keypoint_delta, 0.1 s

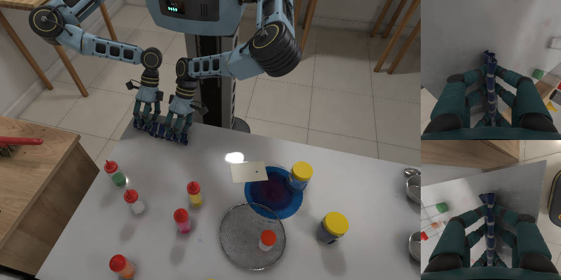R -256 706 607, -21 84 -50, 34 55 77, 0, tips 19 -8 130, 19 8 129, -19 8 129, -19 -8 129. L -144 706 552, -28 84 -47, -42 -54 -73, 0, tips 19 8 130, 19 -8 130, -19 -8 130, -19 9 130. Base. Camera 735, -3 80 59, 100 4 0

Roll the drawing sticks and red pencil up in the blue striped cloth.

R500500500501502503498497496t500505498i500494497m500494497r500506497 L500500500t500496499i500508497m500507497r500492497 B500500500
